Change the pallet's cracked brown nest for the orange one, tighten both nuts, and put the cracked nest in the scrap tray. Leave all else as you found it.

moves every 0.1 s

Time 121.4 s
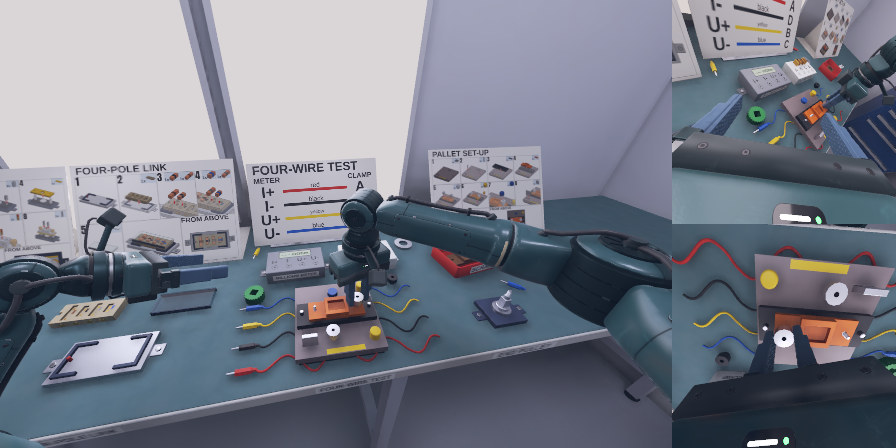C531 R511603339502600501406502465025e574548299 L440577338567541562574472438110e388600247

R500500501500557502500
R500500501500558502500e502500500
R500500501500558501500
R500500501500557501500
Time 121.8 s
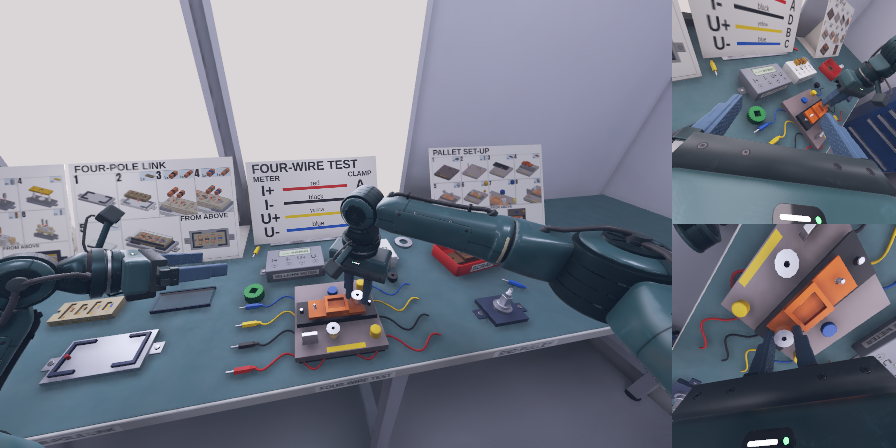C531 R511601339502600501413501550025e574546299 L440575338567541562574472438110e388599248

R500500501500558501500
R500500501500558501500e502500499
R500500501501558501500
R500500501501553501500
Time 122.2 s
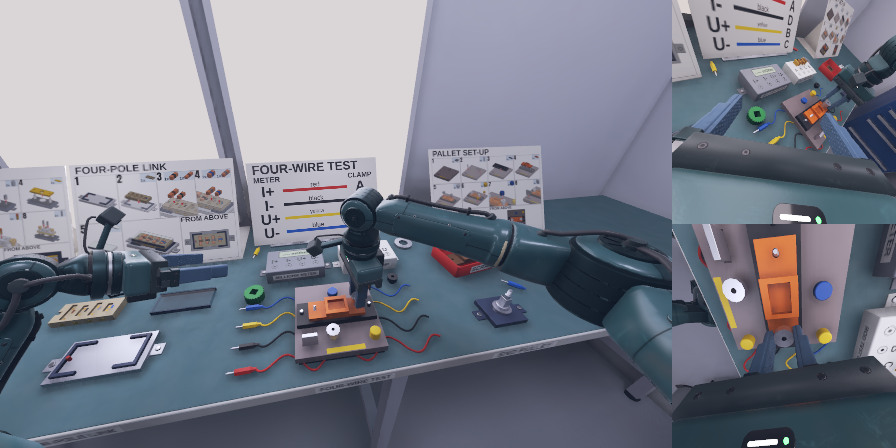C531 R511602339502600501482500598025e574547299 L440576338567541562574472438110e388599247

R500500501500533501500
R501500501501511501500
hold
hold
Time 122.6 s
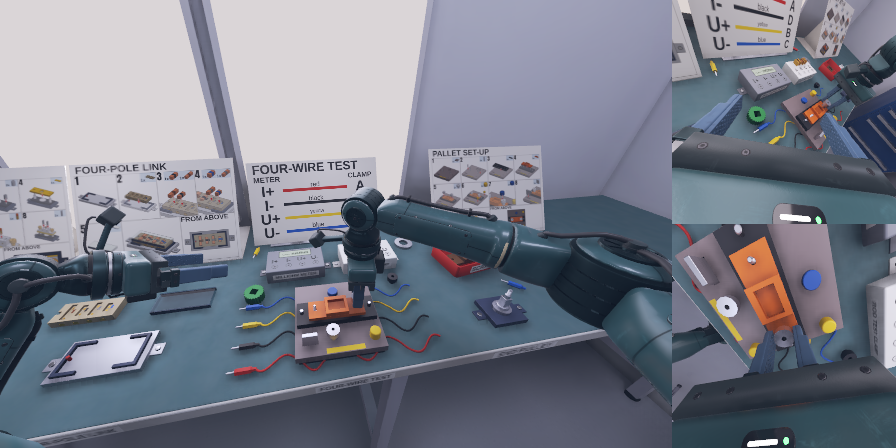C531 R511602339501600501501499600025e574548299 L440576338567541562574472438110e388599247

R500500500500500500510
hold
hold
hold
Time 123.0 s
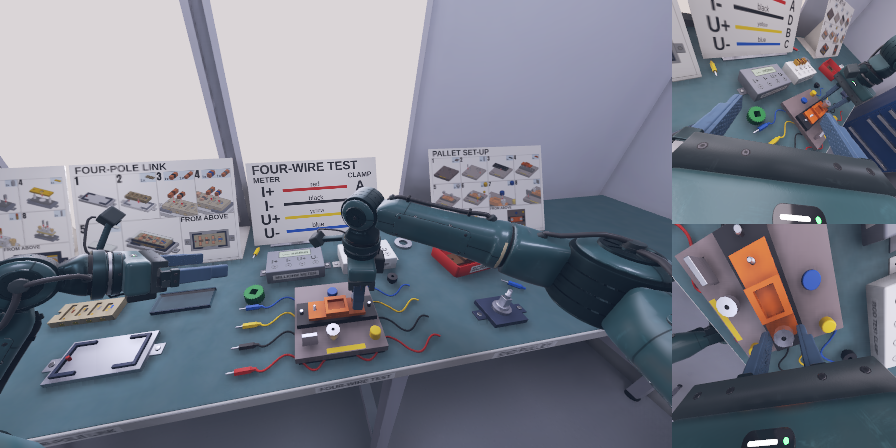C531 R511602339501600501501499600035e574548299 L440576338567541562574472438110e388599247

R500500500501496500500
R500500500501476500500
R500500500500454500500e500498500
R500501500500444499500
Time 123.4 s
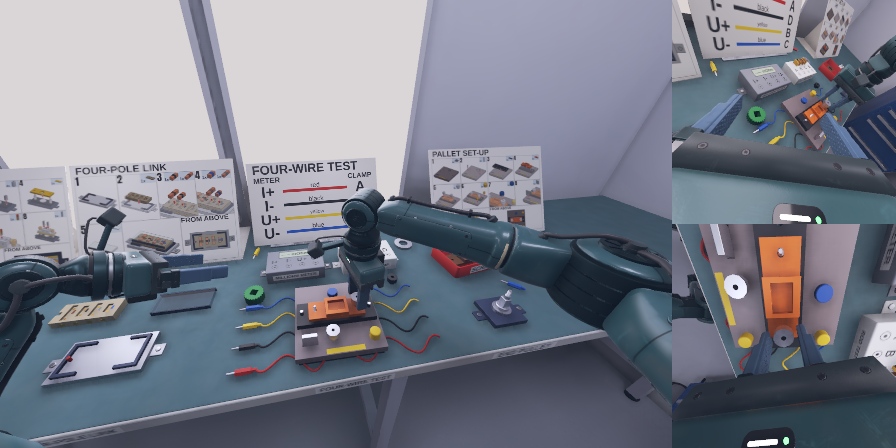C531 R511603339501600501456499590035e574549299 L440577338567541562574472438110e388600247

R500501500501443499500
R500501500500443499500e500498500
R500499500500443499500
R500499500500443500500
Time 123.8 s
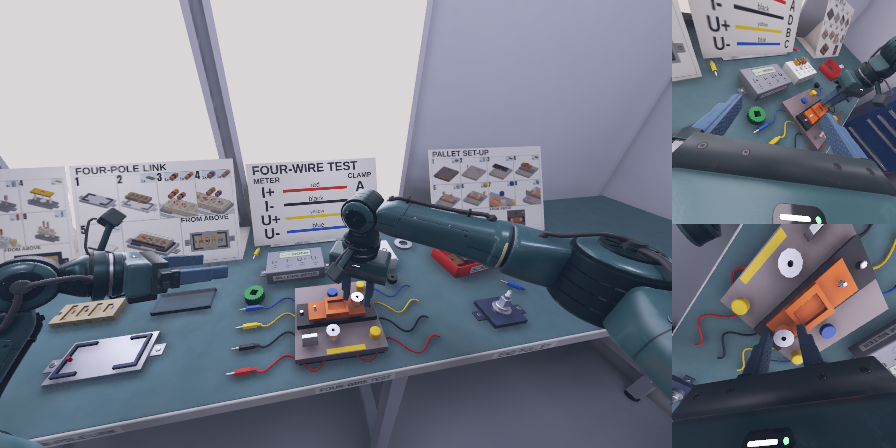C531 R511603339501600501403501524035e574548299 L440576338567541562574472438110e388599247

R500500500500442500500e501496500
R500500500501443499500
R500499500501443499500
R500499500500442499500
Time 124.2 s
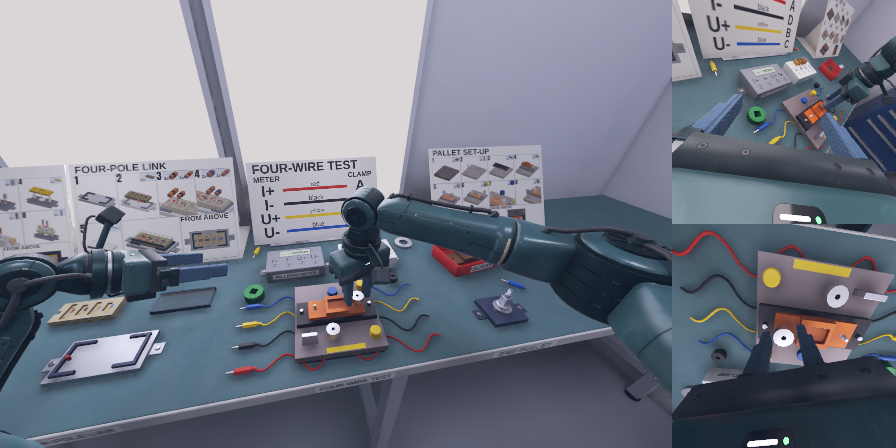C531 R511602339501600501419502441035e574546299 L440575338567541562574472438110e388599247

R500501500500443499500e500497500
R500501500500443499500
R500500500500443499500
R500500500500443500500
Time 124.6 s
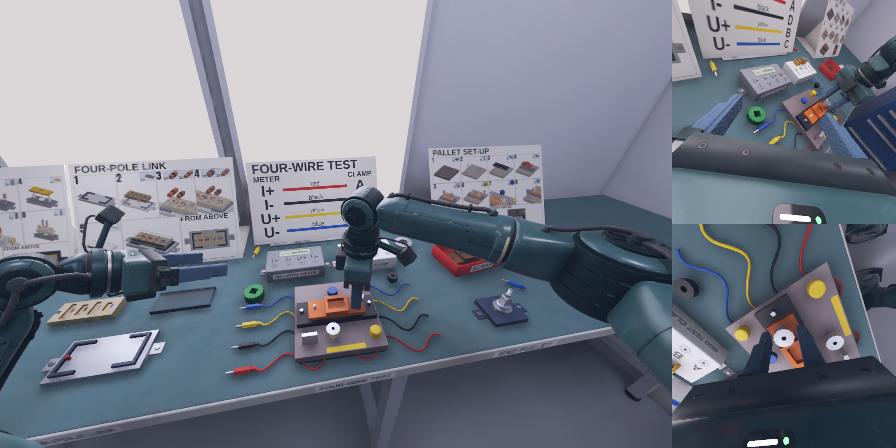C531 R511602339501600501493501400035e574546299 L440575338567541562574472438110e388599247

R500500500501443500500e501498500
R500500500501442500500
R500499500501442499500
R500500500501443499500
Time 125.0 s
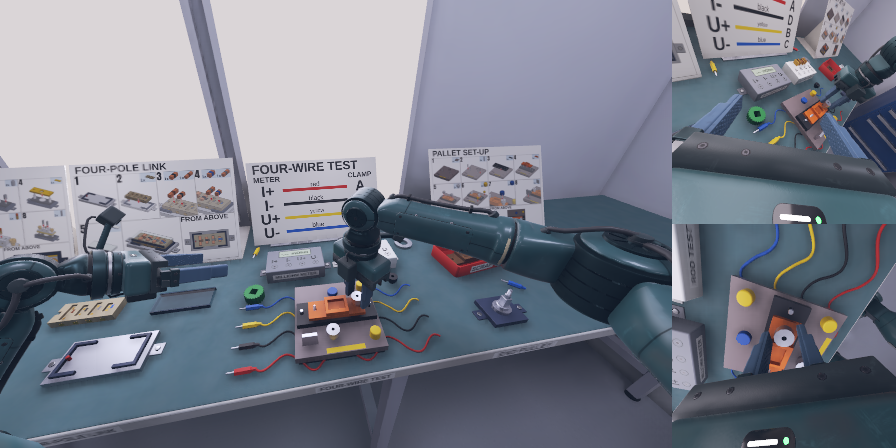C531 R511602339501600501572500431035e574546299 L440576338567541562574472438110e388599247

R500500500500443499500e500496500
R500500500500443499500
R500500500501442499500
R500500500500442500500
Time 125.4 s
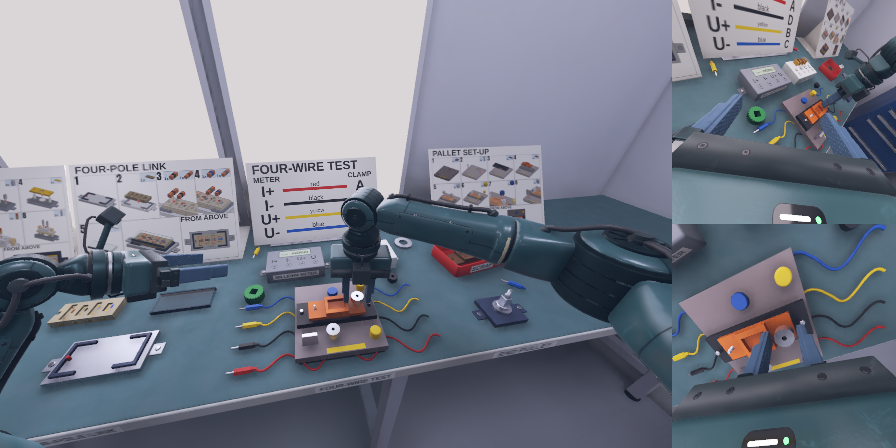C531 R511602339501600501599499511035e574546299 L440576338567541562574472438110e388599247

R500500500500446500500e501497500
R500500500500467500500
R500500501501489500500
R500500500
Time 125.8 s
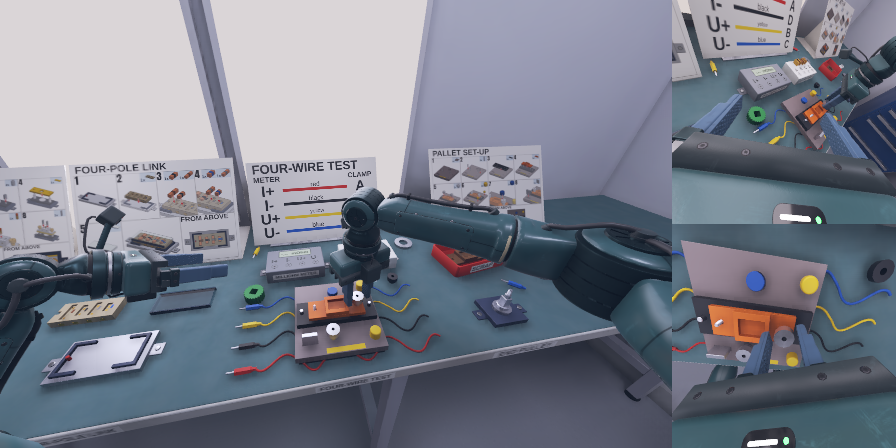C531 R511602340501600501587499550035e574545299 L440576338567541562574472438110e388599247

R500500500500500500500
hold
hold
R500500500500500500465
hold
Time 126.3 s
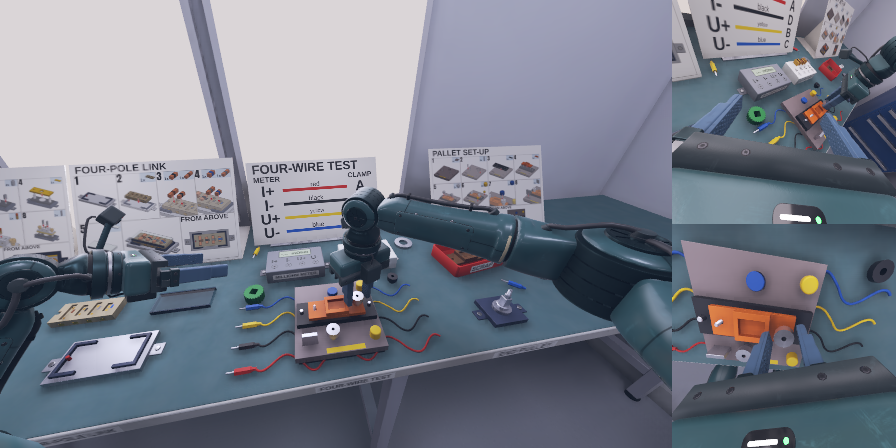C531 R511602340501600501587499550035e574545299 L440576338567541562574472438110e388599247

hold
hold
R500500500500504500500
R500500500500525500500
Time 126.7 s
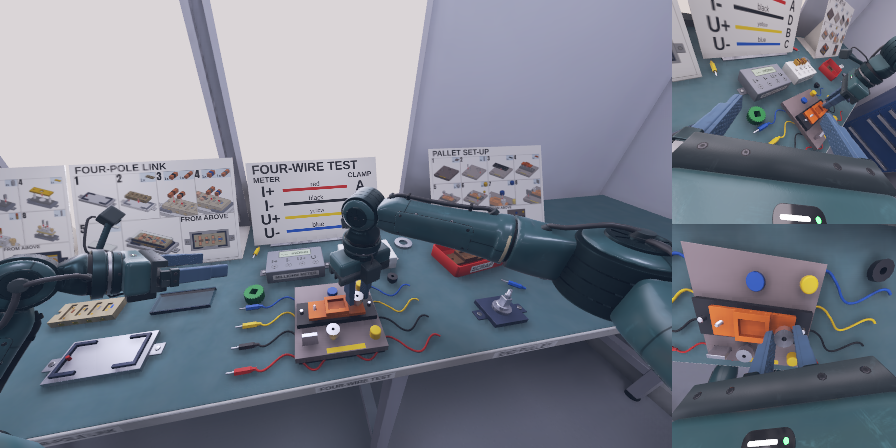C531 R511602340501600501588499548026e574545299 L440576338567541562574472438110e388599247

R500500500499546500500
R500500500499555501500
R500500500500557501500
R500500500500557501500e501498500
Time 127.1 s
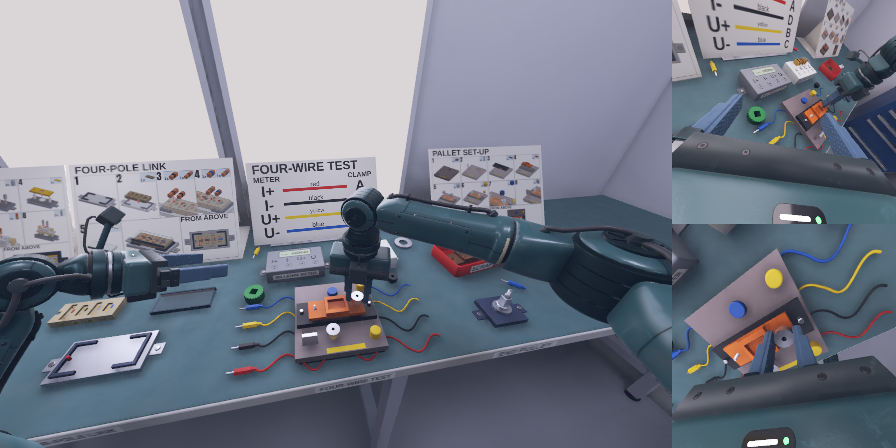C531 R511602340502600501596499473025e574546299 L440576338567541562574472438110e388599247

R500500500500558501500
R499500500500558502500
R499500500500557502500
R499500500500558502500e501499500
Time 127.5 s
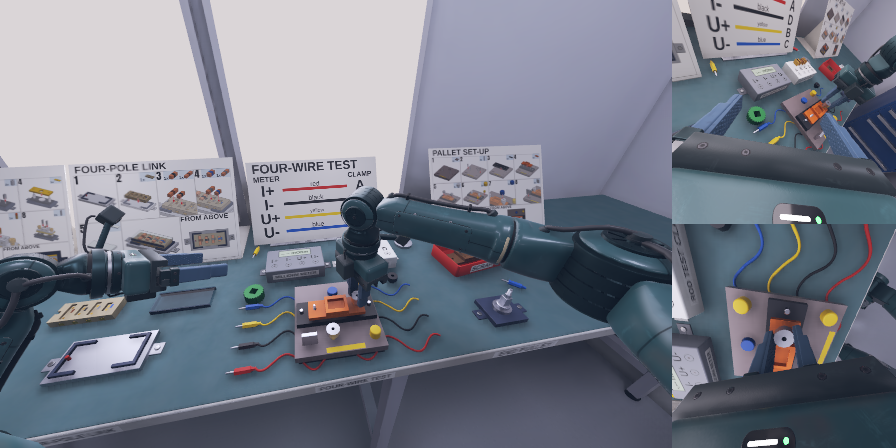C531 R511602339502600501541500409025e574546299 L440575338567541562574472438110e388599247

R499500500500557502500
R499500500500557501500
R499500500500558501500
R499500501500557501500e500500500
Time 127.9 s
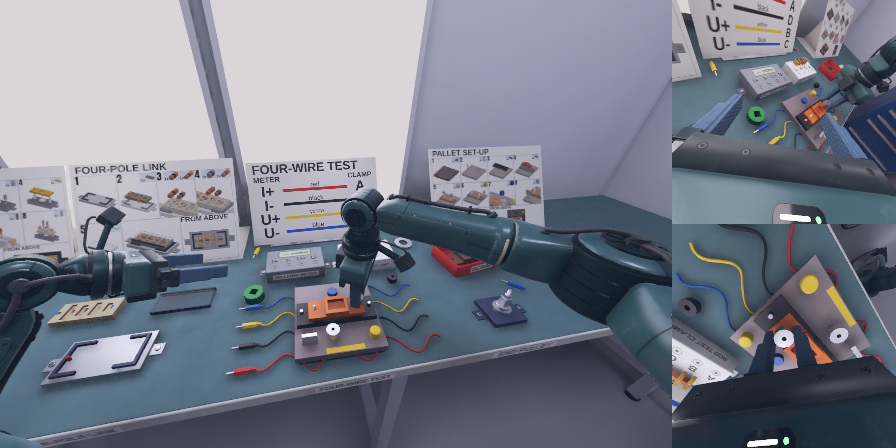C531 R511602339502600501456501410025e574547299 L440576338567541562574472438110e388599247

R499500501500557501500
R499500501500557502500
R499500501500557502500
R500500501500558501500e502500499
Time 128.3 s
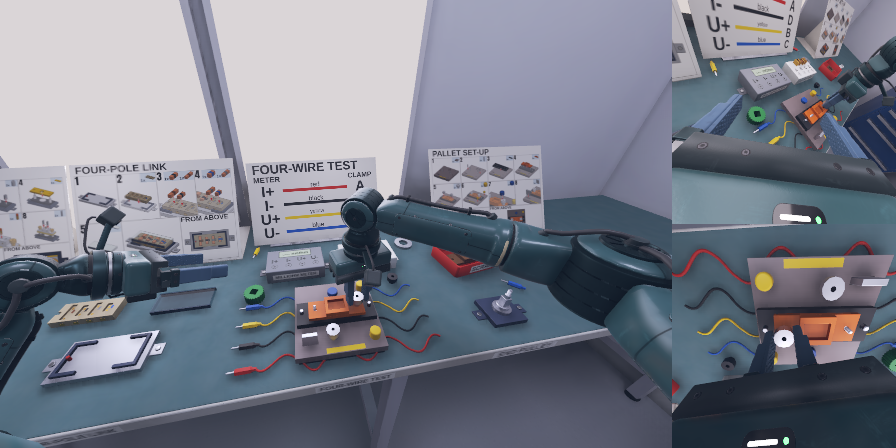C531 R511602339502600501403502475025e574547299 L440576338567541562574472438110e388599247

R500500501500558501500
R500500501500558502500
R500500501500557502500e502500500
R500500501500557501500
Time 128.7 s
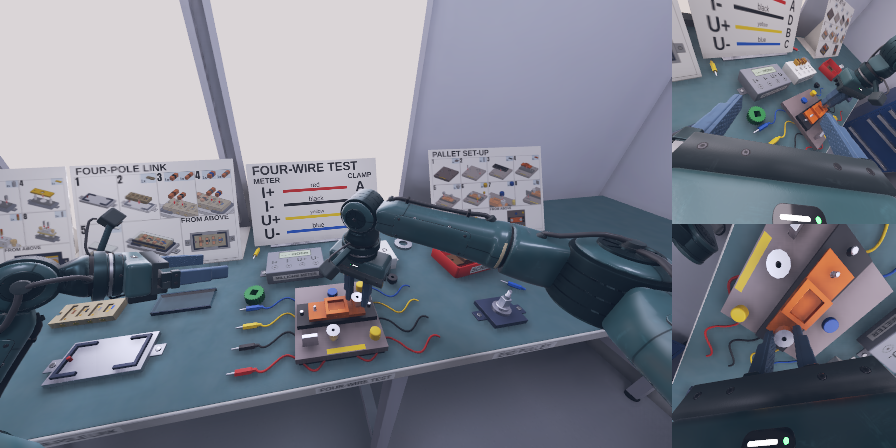C531 R511602339501600500419501559025e574547299 L440576338567541562574472438110e388599247

R500500501500557501500
R501500501501558501500
R501500501501554501500
R501500501500533501500e501498500
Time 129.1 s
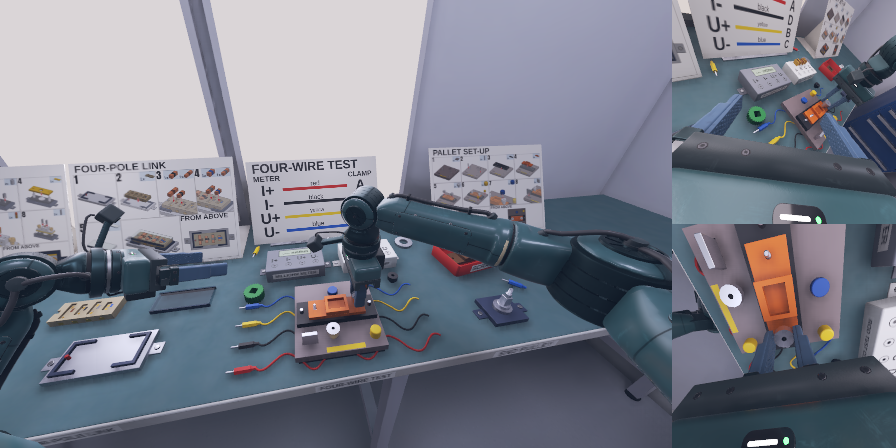C531 R511602339501600501490499600025e574548299 L440575338567541562574472438110e388599248

R501500501500512500500
R501500501501502500500
hold
hold
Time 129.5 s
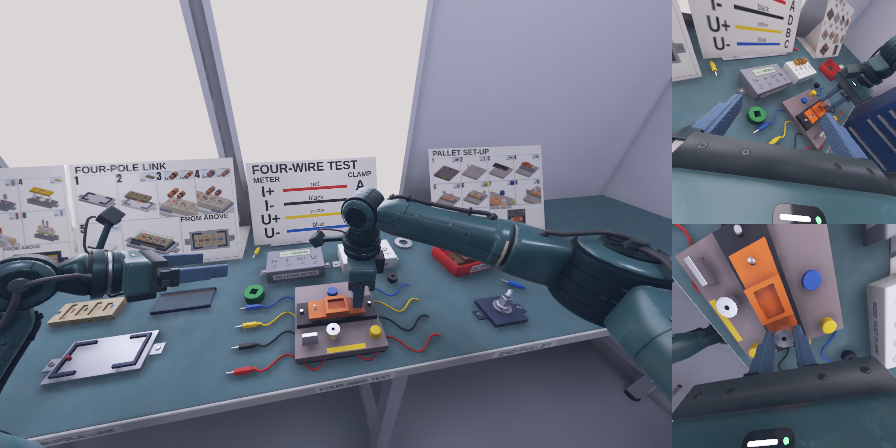C531 R511602339501600501501499600025e574547299 L440576338567541562574472438110e388599247

R501500500501500500510
hold
hold
R500500500500499500500
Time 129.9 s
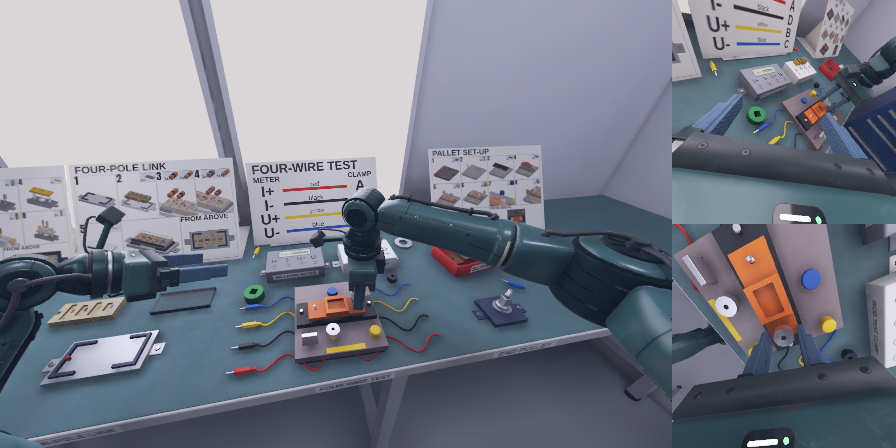C531 R511602339501600501501499600035e575547299 L440576338567541562574472438110e388599247

R500500500500495500500
R499500500500476500500
R499500500500454499500
R500501500501444499500
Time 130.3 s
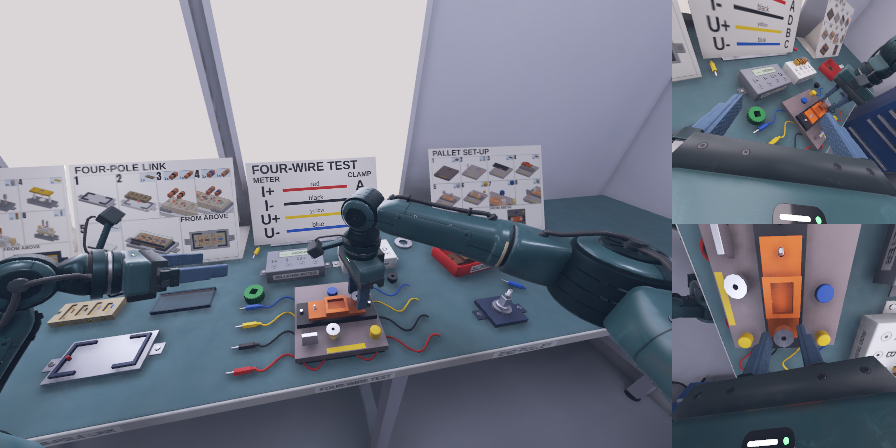C531 R511602339501600501456500590035e574548299 L440576338567541562574472438110e388599247

R500500500501443500500e501498500
R500500500500443500500
R500500500500442499500
R500500500500443499500e498497501
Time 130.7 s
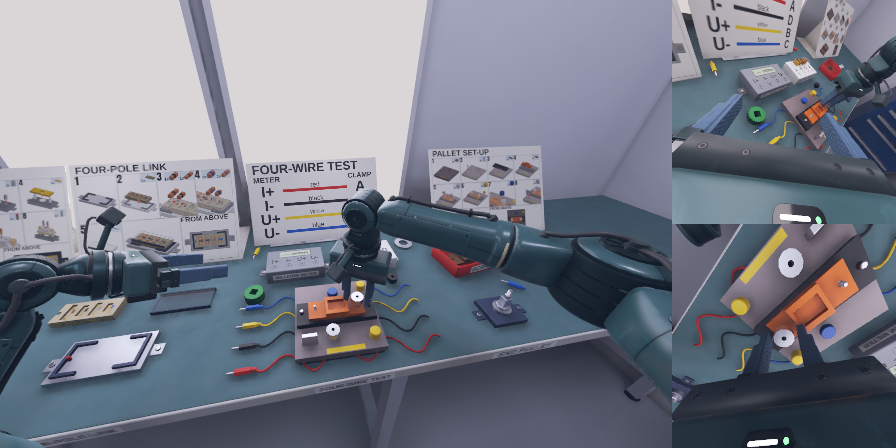C531 R511603339501600501403501523035e574548299 L440576338567541562574472438110e388599247

R500500500501442499500
R500500500501443499500
R500500500500442499500e499499500
R500500500500443499500
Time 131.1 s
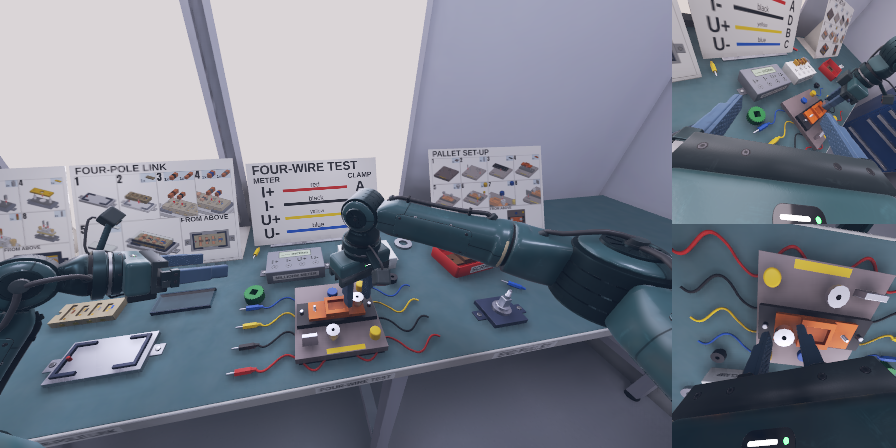C531 R511603339501600501420502441035e574548299 L440576338567541562574472438110e388600247

R500500500500443500500
R500500500500443500500e501497500
R500500500501443499500
R500500500501442499500
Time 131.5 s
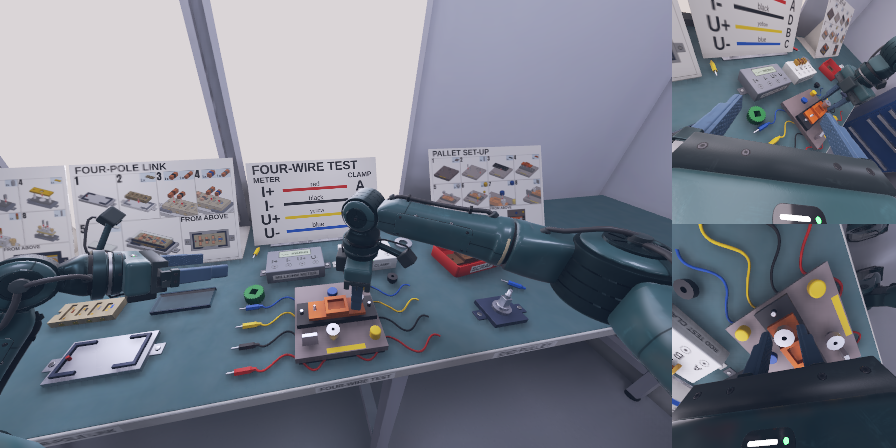C531 R511603339501600501494501400035e574546299 L440576338567541562574472438110e388599247

R500500500500442499500
R500500500500443499500e500497500
R500500500501443500500
R500499500501443500500
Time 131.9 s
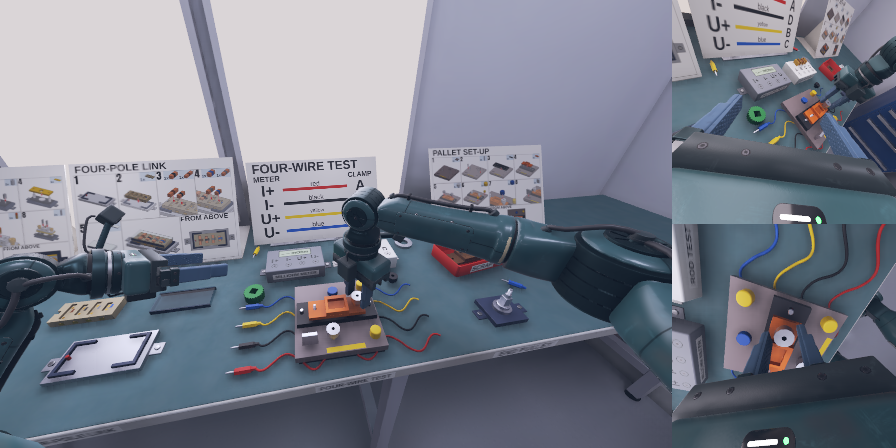C531 R511602339500600501572501431035e574545299 L440575338567541562574472438110e388599247

R500500500500442499500
R500500500500442499500e500496500
R500500500501443499500
R500500500501443500500
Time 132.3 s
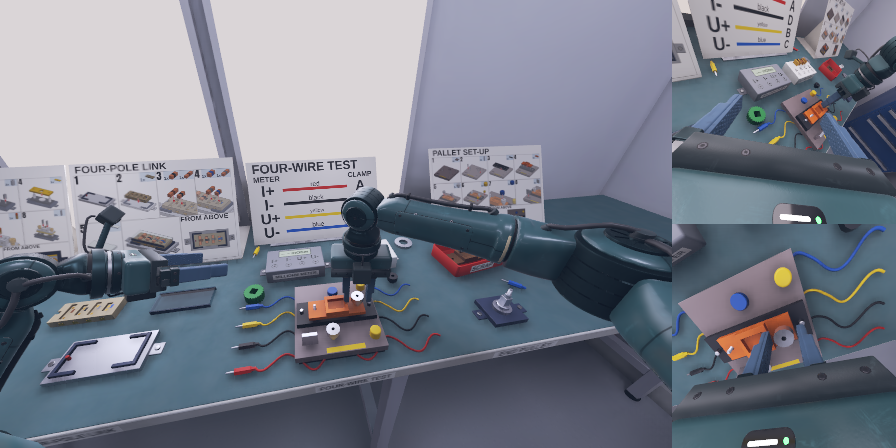C531 R511602339501600501599499511035e574545299 L440575338567541562574472438110e388599247

R500500500500447500500
R500500501500467499500
R500500500
hold
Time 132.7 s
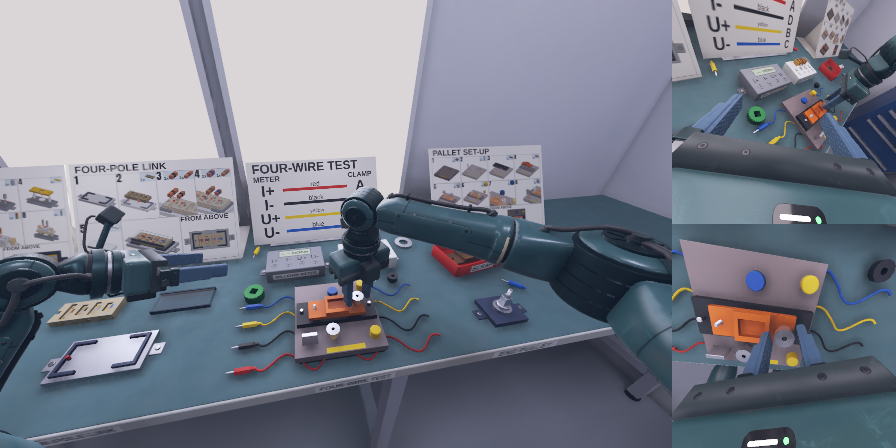C531 R511602339501600501587498549035e574546299 L440575338567541562574472438110e388599247

hold
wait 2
R500500500500500501465
hold
R500500500500500500500
